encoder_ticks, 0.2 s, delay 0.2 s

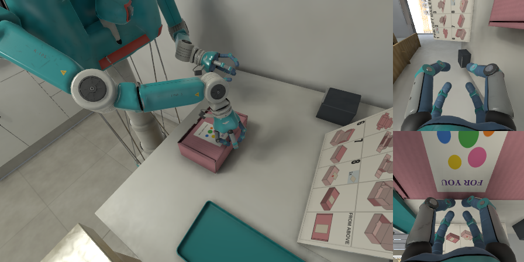R joints 57 0 -55 49 33 -71 8, 551 -3 89, 31 2 -95, 64 73 23, 25, tips 0 -17 122, 17 0 122, 0 21 123, -21 0 123. L joints -6 23 -41 122 -51 -60 112, 419 219 191, 96 14 -25, -8 -73 -68, 44, tips 0 29 123, 29 0 124, 0 -29 123, -29 0 123. Torso joints 612. Base. Camera 720 -349 605, -45 47 -76, 80 59 -11
2696,2053,1424,2601,2422,1238,2133,25,0,-17,122,17,0,122,0,21,123,-21,0,123,1984,2315,1584,3435,1469,1370,3320,44,0,29,123,29,0,124,0,-29,123,-29,0,123,612,0,0,2048

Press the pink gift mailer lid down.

2684,2051,1418,2600,2419,1242,2138,38,0,-31,126,31,0,127,0,21,123,-21,0,124,1986,2315,1585,3435,1472,1369,3319,45,0,29,123,29,0,123,0,-29,123,-29,0,123,611,0,0,2048
